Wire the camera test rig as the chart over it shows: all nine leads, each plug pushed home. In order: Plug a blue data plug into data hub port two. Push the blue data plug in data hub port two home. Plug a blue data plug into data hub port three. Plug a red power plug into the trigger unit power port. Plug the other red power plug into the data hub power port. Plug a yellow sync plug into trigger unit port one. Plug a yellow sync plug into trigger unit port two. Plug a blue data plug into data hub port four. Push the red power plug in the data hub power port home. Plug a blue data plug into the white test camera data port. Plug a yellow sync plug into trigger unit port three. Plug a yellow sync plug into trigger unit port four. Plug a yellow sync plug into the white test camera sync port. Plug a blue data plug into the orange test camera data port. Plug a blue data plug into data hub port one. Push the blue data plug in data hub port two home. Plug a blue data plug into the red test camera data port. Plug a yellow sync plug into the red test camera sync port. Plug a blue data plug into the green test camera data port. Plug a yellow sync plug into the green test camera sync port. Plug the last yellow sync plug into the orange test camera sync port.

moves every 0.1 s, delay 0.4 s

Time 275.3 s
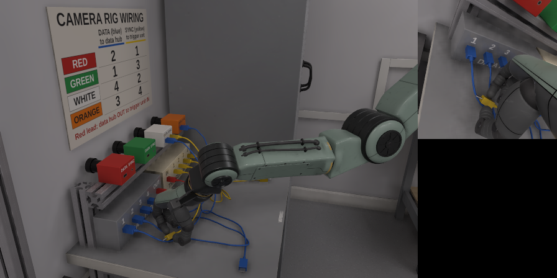C521 R479627410498600498432500573009t523536628i524576630m508553589r487549580e587563413

R499511502
R499508501
hold
Ri500500499
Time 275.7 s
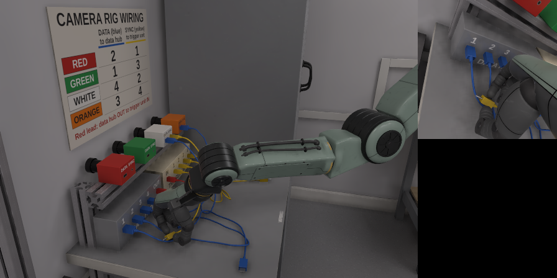C521 R479627410498600498432500573009t523536628i523576631m508553589r487549580e587563413

hold
hold
Rt500500501
hold
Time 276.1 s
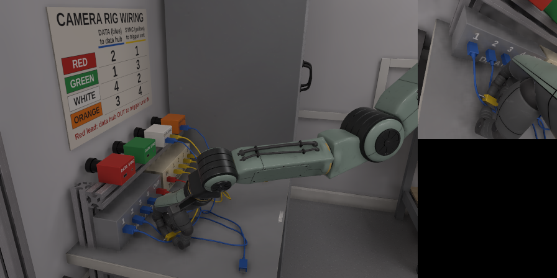C521 R479630411498600498432500573009t523536628i523577631m508553589r487549580e587562413

hold
hold
Ri500500501
hold
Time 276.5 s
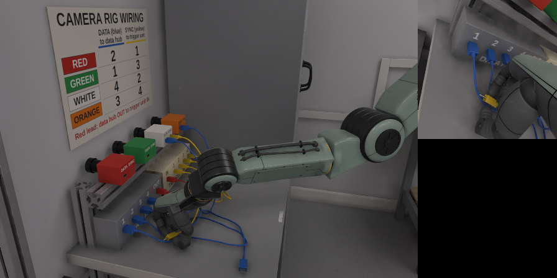C521 R479630410498600498432500573009t523536628i524577630m508553589r487549580e587562413

Ri500499501
hold
hold
R501500502t499504500i500496500
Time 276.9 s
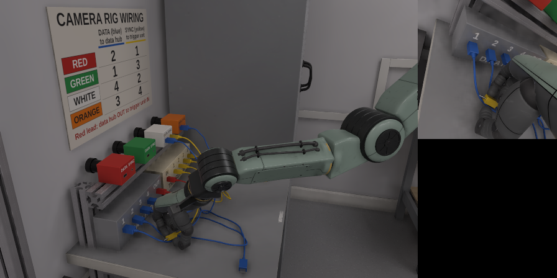C521 R479630410497600498432500573009t523536629i523577630m508553589r487549580e587562413

R502500504i501494500
R502501504t500504500
Ri501494500
Rt500498500i500494500
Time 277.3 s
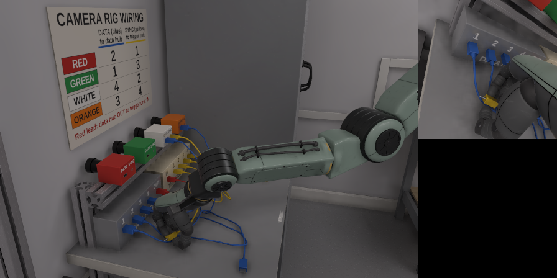C521 R479630410497600498432500573009t523536629i524576631m508553589r487549580e587562413

Rt500500498i500496498r500500499
Rt501506497i501492496m500500497r500500497
R501500500t501512495i502490494m500500496r500500496
R501497500
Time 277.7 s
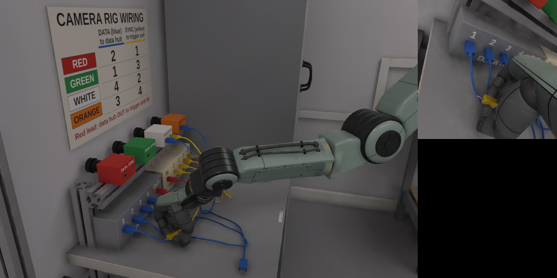C521 R479630412497600498432500573003t522540629i524571631m508553589r487549580e588563414

R501492500i502491496m500500496r500500497
R501488499m500500496r500500497
R503485499t502510496r500500497
R506482498t501511495i501490495m500500496r500500497
